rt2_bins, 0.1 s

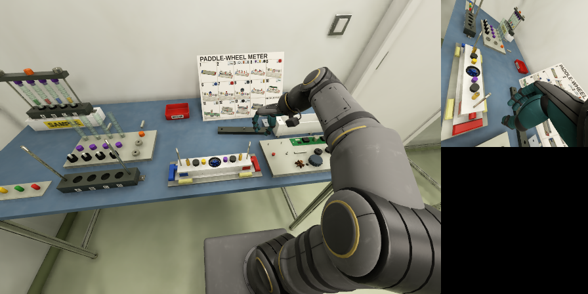R 415 -39 164, 0 0 -100, 76 65 1, 20, tips 13 23 105, 20 55 106, 5 56 106. Base. Head -7 47. Camera 18 149 530, 68 -8 -73, -12 -99 0

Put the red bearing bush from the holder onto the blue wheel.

0 128 115 116 128 129 122 191 128 128 128 128 128 128 128 128 128 128 128 128 128 128
